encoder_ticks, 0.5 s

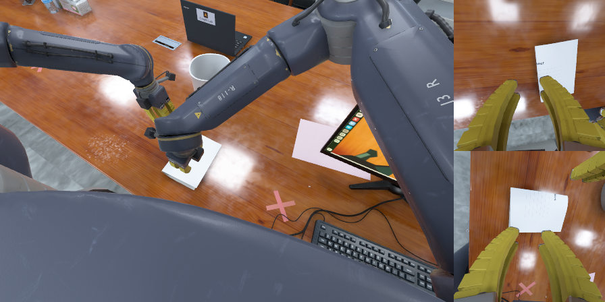R joints 98 -21 -119 109 -131 69 -143, 333 235 152, 21 17 -96, 97 -15 19, 41. L joints 91 68 -118 116 105 -71 58, 454 383 132, -2 -15 -99, -15 -98 15, 41. Camera 83 22 718, 48 17 -86, 33 -94 0
3166,1807,699,3290,562,2838,426,41,3085,2818,710,3364,3244,1238,2713,41

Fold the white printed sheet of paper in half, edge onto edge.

3076,1816,655,3215,512,2830,381,9,3078,2811,710,3360,3238,1245,2715,1
